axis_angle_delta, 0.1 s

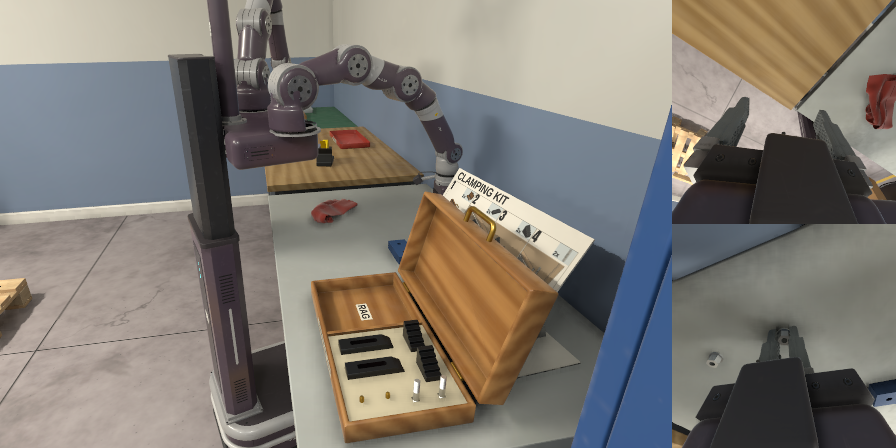R 542 -215 16, -1 0 -100, -38 -92 0, 17. L 244 412 253, 0 1 -100, 18 -98 -1, 94. Base. Camera -323 -1221 572, 40 82 -40, 90 -44 -1

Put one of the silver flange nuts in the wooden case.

right position: 0.0 -0.1 3.4; rotation: 0.67 -0.73 -0.13 0.1; gripper: 0.0
left position: 0.0 0.0 0.0; rotation: 0.85 -0.53 -0.01 0.1
base: 0.0 0.0 0.0
